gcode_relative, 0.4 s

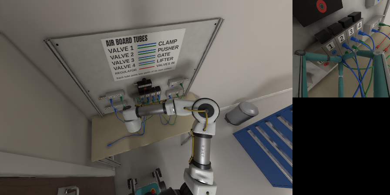R 682 -145 159, 75 -43 -50, -66 -40 -64, 6, tips 0 -5 164, 11 4 168, -11 4 167. Base. Head -16 53. Camera 219 -26 864, 57 -17 -80, -28 -96 0

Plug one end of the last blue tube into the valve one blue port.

G91 G1 X10.1 Y0.0 Z2.5 A-0.4 B0.2 C0.0 S0.0
M100 (middle) -0.1 1.0 0.6
